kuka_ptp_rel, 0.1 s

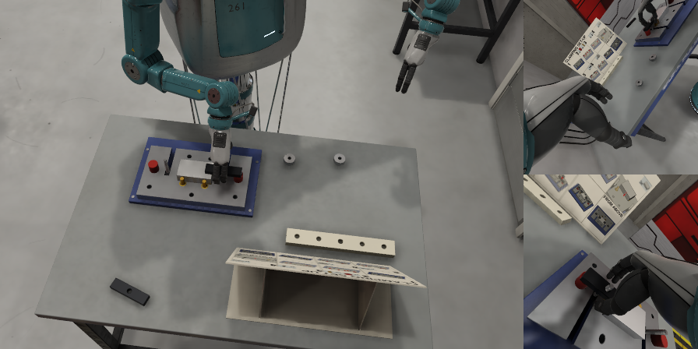R joints -5 13 -28 117 -25 -88 61, 354 -197 84, 0 0 -100, 84 -54 0, 52, tips 15 13 124, 21 80 125, 5 81 125. L joints 59 88 -77 111 105 -41 -40, 374 369 234, 1 1 -100, -63 77 0, 83, tips 15 2 125, 21 -95 126, 4 -96 125. Torso joints 493. Base. Camera 1033 -456 1180, -47 27 -84, 44 90 4

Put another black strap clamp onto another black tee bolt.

R: PTP_REL {A1 0.09, A2 -0.04, A3 0.04, A4 0.52, A5 0.05, A6 -0.54, A7 -0.31}
R: GRIP(52.3)
L: GRIP(82.3)
